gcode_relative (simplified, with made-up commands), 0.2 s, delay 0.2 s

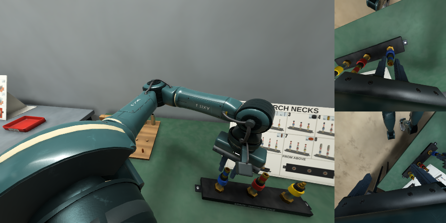R 300 -185 341, 0 0 -100, 0 100 0, 110. L 365 106 140, 1 1 -100, -17 99 1, 23. Base. Head 50 32. Camera 87 69 487, 55 65 -53, 77 -64 0

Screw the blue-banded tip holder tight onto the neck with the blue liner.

T2 G91 G1 X0.1 Y0.0 Z0.0 A-0.2 B0.6 C23.2 S22.8
